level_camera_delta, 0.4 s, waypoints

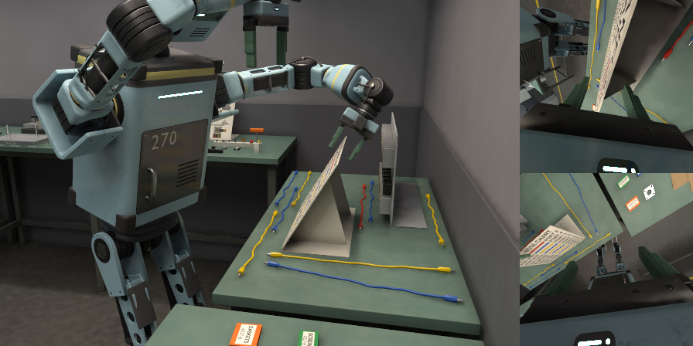R 15 38 1077, 0 100 0, -55 0 -83, 110. L 248 320 1434, -53 83 -16, 84 50 -20, 60. Base. Camera 577, 0 26 97, 100 1 0

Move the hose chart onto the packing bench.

R500500500 L489517497500500500500 B500500500
